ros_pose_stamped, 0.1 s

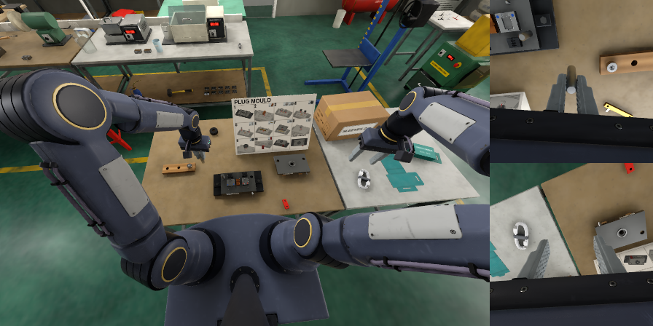R 290 -427 318, 0 0 -100, 27 96 0, 58. L 440 151 182, 0 1 -100, 19 98 1, 13. Base. Camera 39 -7 786, 50 -4 -86, -9 -100 0
right_pose: {position: {x: 0.2901, y: -0.4272, z: 0.3180}, orientation: {x: -0.136, y: -0.991, z: 0.000, w: 0.001}}
right_gripper: {position: 0.0578}
left_pose: {position: {x: 0.4398, y: 0.1514, z: 0.1820}, orientation: {x: 0.094, y: 0.996, z: 0.003, w: 0.000}}
left_gripper: {position: 0.0129}
base: {forward: 0.0000, left: 0.0000, turn_left: 0.000}

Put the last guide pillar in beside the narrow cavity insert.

right_pose: {position: {x: 0.2901, y: -0.4273, z: 0.3180}, orientation: {x: -0.136, y: -0.991, z: 0.000, w: 0.001}}
left_pose: {position: {x: 0.4268, y: 0.1010, z: 0.1814}, orientation: {x: 0.161, y: 0.987, z: -0.001, w: 0.000}}
left_gripper: {position: 0.0078}
